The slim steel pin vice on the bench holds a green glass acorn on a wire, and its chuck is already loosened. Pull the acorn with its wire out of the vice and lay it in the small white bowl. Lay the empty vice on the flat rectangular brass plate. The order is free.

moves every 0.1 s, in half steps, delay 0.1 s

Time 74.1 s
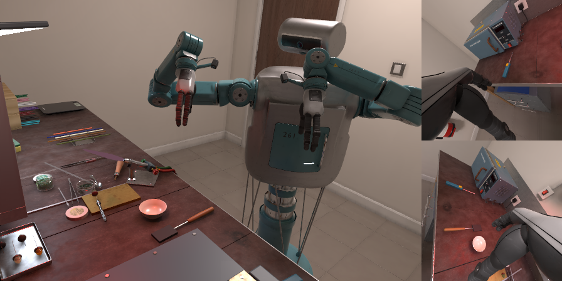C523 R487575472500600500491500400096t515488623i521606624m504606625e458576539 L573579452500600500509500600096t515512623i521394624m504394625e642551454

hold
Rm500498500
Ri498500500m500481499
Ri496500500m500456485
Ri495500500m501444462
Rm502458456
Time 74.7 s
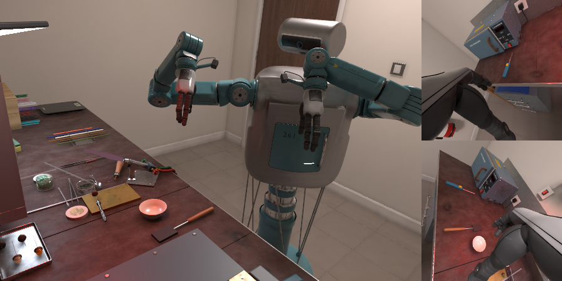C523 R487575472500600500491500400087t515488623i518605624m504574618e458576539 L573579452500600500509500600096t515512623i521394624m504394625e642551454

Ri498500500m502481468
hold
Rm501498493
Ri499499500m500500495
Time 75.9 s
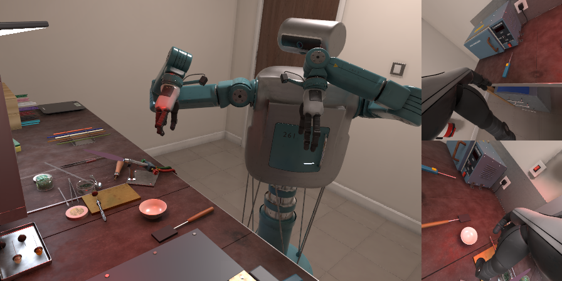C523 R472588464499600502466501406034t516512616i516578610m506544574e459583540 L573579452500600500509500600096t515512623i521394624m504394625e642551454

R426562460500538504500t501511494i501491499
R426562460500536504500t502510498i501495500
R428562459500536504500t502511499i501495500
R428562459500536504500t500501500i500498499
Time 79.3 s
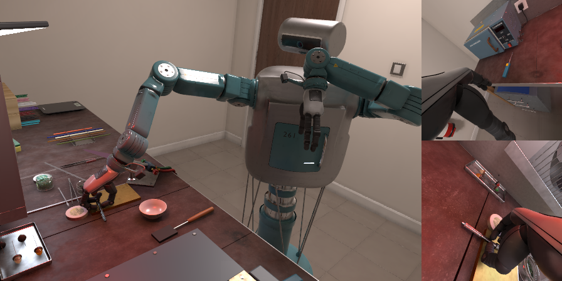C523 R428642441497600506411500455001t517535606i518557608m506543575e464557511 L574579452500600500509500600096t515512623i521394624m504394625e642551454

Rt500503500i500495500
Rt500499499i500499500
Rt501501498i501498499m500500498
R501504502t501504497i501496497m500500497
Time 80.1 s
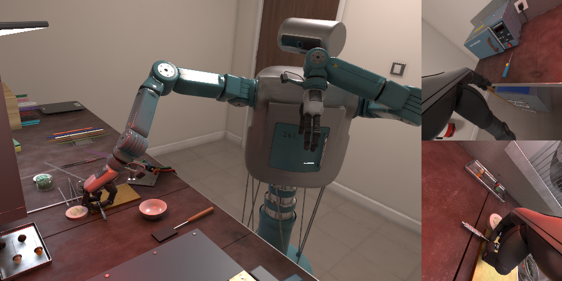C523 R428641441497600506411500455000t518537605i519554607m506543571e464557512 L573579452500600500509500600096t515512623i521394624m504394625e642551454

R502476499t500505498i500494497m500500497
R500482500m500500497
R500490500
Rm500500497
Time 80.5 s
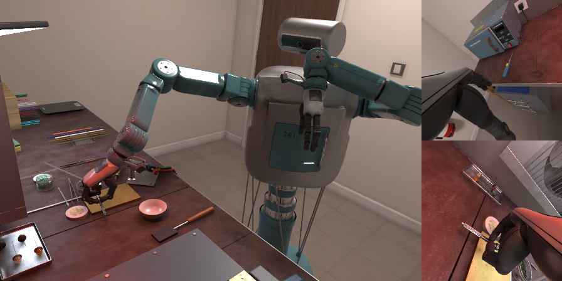C523 R428637441497600506411500455000t518537606i519553608m506543567e463555514 L574579452500600500509500600096t515512623i521394624m504394625e642551454

hold
hold
R499498498500492500500m500501498 Lt500495501i500505501m500506500
R502494499500484500500 Lt500489501i500511501m500511500
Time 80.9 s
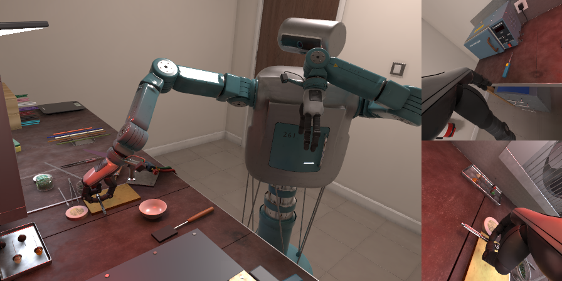C523 R428636441497600506411500455000t518537606i519553608m507543565e463555514 L573579452500600500509500600096t515512623i521394624m504394625e642551454

R506492499499474498500 Lt500489501i500512501m500512500
R508488498501468497500 Lt500488500i500512500m500512500
R512484496501464497500 Lt500488500i500511500m500512500
R515478494501462497500 Lt500488500i500511500m500512500
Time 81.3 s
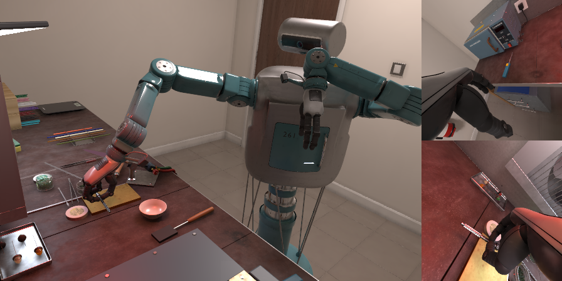C523 R429634440497600506422501437000t518537606i519553608m507544563e461556520 L573579452500600500509500600074t515498624i521410626m504408625e642551454

R522476495501462497500 Lt500487500i500511500m500512500
R527474495501464497500 Lt500489500i500511500m500512500
R536476494501464497500 Lt500490500i500507500m500507500
R541478496501464497500 Lt500498500i500505500m500505500
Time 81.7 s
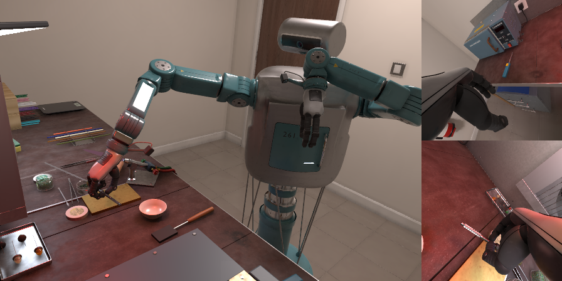C523 R434629439497600506442503418000t518537606i519553608m507544563e460558526 L574579452500600500509500600045t515484624i521423626m504423625e642551454

R546484498502464499500 Lt500498500i500504500m500503500
R550488500502462499500 Lt500501500i500501500m500501500
R553494501501462497500 Lt500492499i500506499m500503499
R553498501501464497500 Lt500498500i500501500m500501500
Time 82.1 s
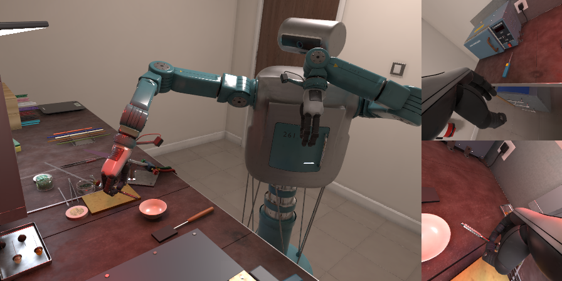C523 R445625439496600505467504406000t518537606i519553608m507544563e459560530 L574579452500600500509500600039t515481624i521427626m504427625e642551454

R553498501502464499500i502493496 Lt500494499i500504499m500502499
R553498501504464498500 Lt500501500i500498500m500500501
R553500501504464498500
R553500501502462499500
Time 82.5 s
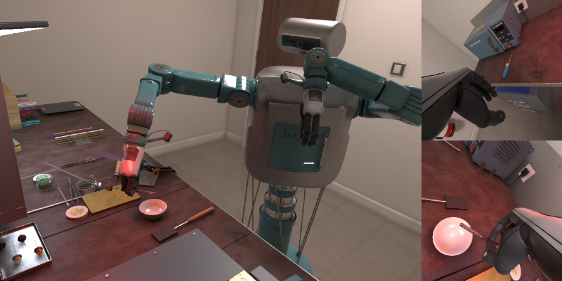C523 R456625439495600506493505400000t518537606i521553608m506544563e459561531 L574579452500600500509500600033t515477624i521430625m504428625e642551454

R554500503501462497500
R554500503501464497500
R553500501502464499500 L495504496498504501500
R553498501504464500500 L488508491497510504500e511498499
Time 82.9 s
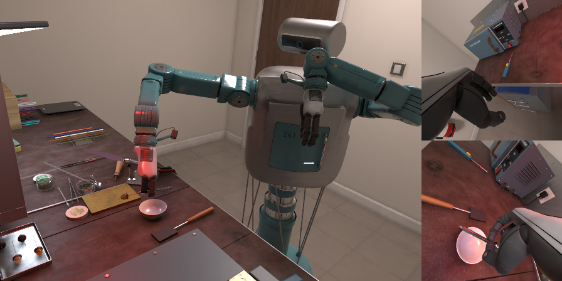C523 R466625439495600505518506402000t517537606i521553608m506544563e459560530 L573579452500600500509500600035t515478624i521428625m504428626e642551454

R553500501504464498500 L477518483497520506500e518494499
R555498500502462499500 L468524474494528510500e524496498
R553500501502462499500 L462528468491532512500e526500497
R553500501502464499500 L459530466492534514500
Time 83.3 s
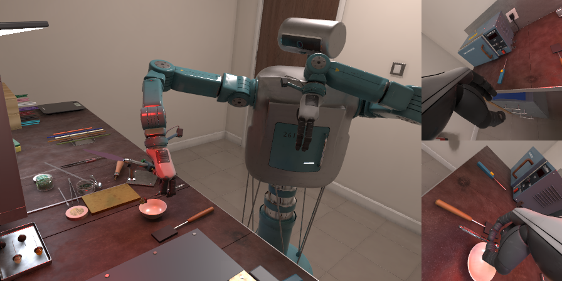C523 R479625439493600505547508412000t517537606i521553608m506544563e460557525 L568583447495600497525504597035t515478624i521428625m504428626e646551453

R553500501502464499500 L458530464492536514500
R554500503503464501500t502505498i499494495 L456532465492536514500
R553502501503464501500 L458532464492536514500
R554504498502464499500 L458532464490536515500
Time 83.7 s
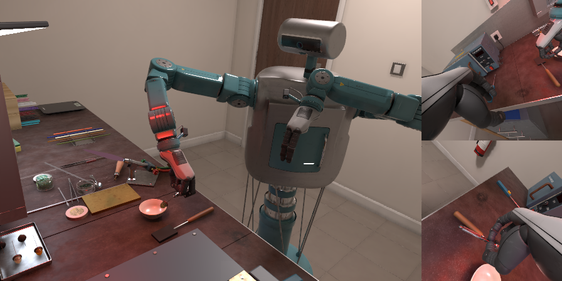C523 R490625440491599505569510428000t518537606i520553608m506544563e462554518 L558590440484599494548513587035t515478624i521428625m504428626e649559451

R554504498502462499500 L458534464490536515500
R552504499503462501500 L458534464492536514500
R552506499503464501500 L458532464492536514500e502538499
R549508498503464501500 L458532464490536515500
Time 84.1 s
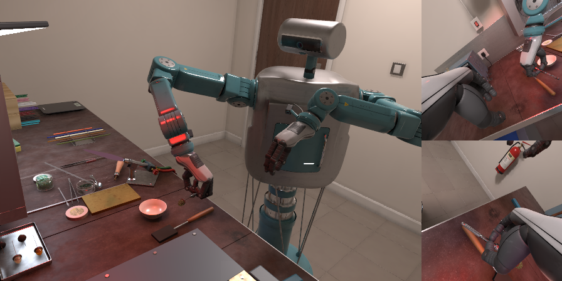C523 R500626439490599504584511447000t519537606i519553607m507544563e464553512 L549596433475597493566522572035t515478624i521428625m504428626e651567451

R545510498500464500500 L458532464490536515500
R539510497500464500500 L457534462492536514500
R533508498501464502500 L455534463492536514500
R529506498503462501500 L456534465492536514500
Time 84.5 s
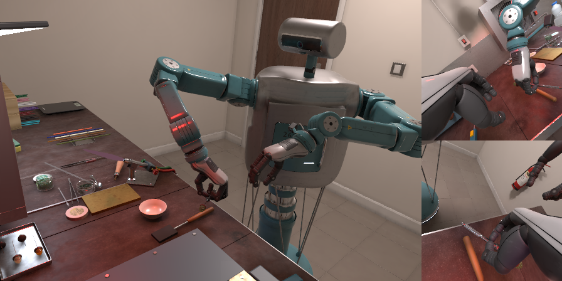C523 R511628439488599501596512475000t519537606i519553607m507544563e469552502 L539603425463593496581534548035t515478624i521428625m504428626e647575451

R522504499501462502500 L456534465492536514500
R518504499501466502500 L455538468492534514500
R512504501501472502500 L454548482492526511500e432540521
R506502499500480500500 L454554495494516506500e436524521
